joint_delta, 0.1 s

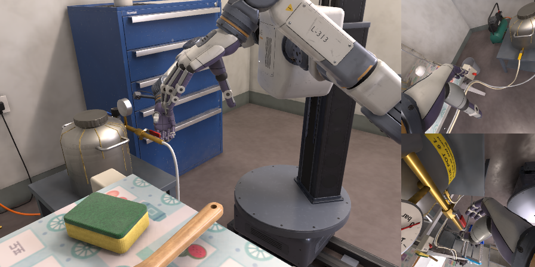R joints 66 42 -92 101 -70 29 -48, 511 19 173, 13 99 4, -4 5 -100, 45, tips 15 17 124, 21 77 126, 4 77 125, -12 77 122, -28 79 110. L joints -13 79 52 115 84 -94 17, 413 474 418, 0 0 -100, -100 0 0, 96, tips 15 12 123, 21 -106 124, 4 -106 125, -13 -107 122, -28 -104 102. Torso joints 379. Base. Camera 482 1045 621, -11 -90 -42, -99 13 -4

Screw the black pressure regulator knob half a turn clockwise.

R499516509503506524463501t500500500i500500500m500500500r500500500l500501500 B500500500
